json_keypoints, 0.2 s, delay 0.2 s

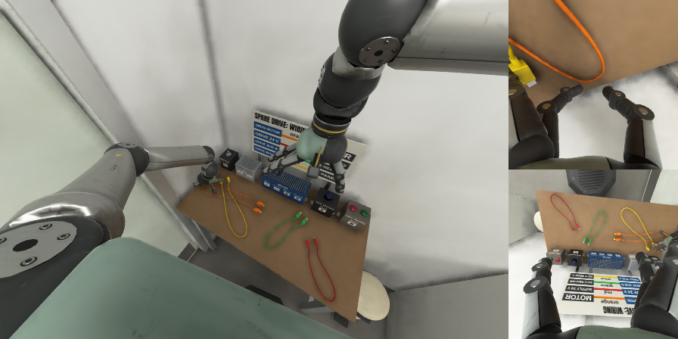R 411 -6 483, 0 0 -100, 0 100 0, 126, tips 0 -76 145, 23 103 129, 0 74 147, -23 103 129. L 555 492 38, 14 46 -88, -80 58 17, 28, tips 0 24 145, 23 -104 128, 0 -22 147, -23 -103 129. Base. Camera 128 29 813, 61 23 -76, 35 -94 0
{"right": {"points": [411.4, -5.4, 602.5, 411.3, -78.7, 482.7, 411.2, 67.4, 482.4], "thumb": [0.0, -75.5, 145.0], "index": [23.0, 102.8, 128.9], "middle": [0.0, 73.6, 146.7], "ring": [-23.0, 102.8, 128.9]}, "left": {"points": [537.7, 436.8, 143.1, 535.7, 505.6, 41.9, 574.2, 477.9, 33.7], "thumb": [0.0, 23.5, 144.6], "index": [23.0, -103.6, 128.3], "middle": [0.0, -22.3, 146.9], "ring": [-23.0, -103.1, 128.5]}, "base": [0.0, 0.0, 0.000]}

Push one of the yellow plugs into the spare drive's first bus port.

{"right": {"points": [411.8, -5.5, 602.4, 411.5, -78.8, 482.5, 411.5, 67.3, 482.3], "thumb": [0.0, -75.3, 145.1], "index": [23.0, 103.1, 128.6], "ring": [-23.0, 103.1, 128.6]}, "left": {"points": [546.8, 429.7, 140.4, 544.7, 498.6, 39.3, 583.0, 471.0, 31.1], "thumb": [0.0, 24.1, 144.8], "index": [23.0, -102.1, 129.7], "middle": [0.0, -22.1, 146.8], "ring": [-23.0, -103.6, 128.9]}, "base": [0.1, 0.0, 0.000]}
